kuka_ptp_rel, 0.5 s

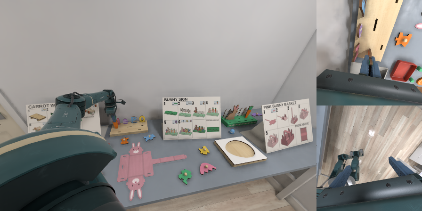R joints 26 127 -4 117 131 -95 19, 274 -395 418, 0 0 -100, 0 -100 0, 110. L joints 76 77 -97 41 -76 74 -77, 355 719 102, 0 0 -100, -63 -77 0, 6. Torso joints 436. Base. Head 41 30. Camera 97 60 589, 65 57 -50, 66 -75 0

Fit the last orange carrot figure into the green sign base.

L: PTP_REL {A1 4.30, A2 1.95, A3 1.14, A4 3.29, A5 -4.01, A6 3.80, A7 2.35}
L: GRIP(0.0)
